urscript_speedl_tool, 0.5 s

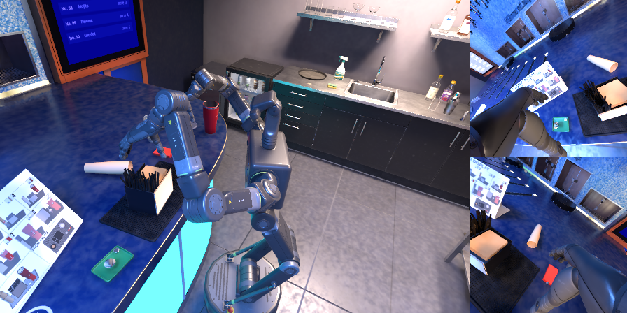R -213 641 1159, -1 98 -18, -99 1 13, 96, tips 15 -12 123, 21 106 124, 4 106 125, -13 107 122, -28 104 102. L -254 531 714, 1 100 0, 100 -1 -3, 96, tips 15 12 123, 21 -106 124, 4 -106 125, -13 -107 122, -28 -104 102. Base. Camera 948, 4 59 81, 100 -7 0

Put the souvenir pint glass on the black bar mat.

speedl(in_tool([-0.183, 0.150, 0.013, -0.08, -0.29, 0.29]), a=5) # right
rq_move(0) # right
set_thumb([0.000, 0.000, 0.000]) # right
set_index([0.000, 0.000, 0.000]) # right
set_middle([0.000, 0.000, 0.000]) # right
set_ring([0.000, 0.000, 0.000]) # right
set_little([0.000, 0.000, 0.000]) # right
speedl(in_tool([0.000, 0.000, 0.000, 0.00, 0.00, 0.00]), a=5) # left
rq_move(0) # left
set_thumb([0.000, 0.000, 0.000]) # left
set_index([0.000, 0.000, 0.000]) # left
set_middle([0.000, 0.000, 0.000]) # left
set_ring([0.000, 0.000, 0.000]) # left
set_little([0.000, 0.000, 0.000]) # left
set_base([0.000, 0.000, 0.000])
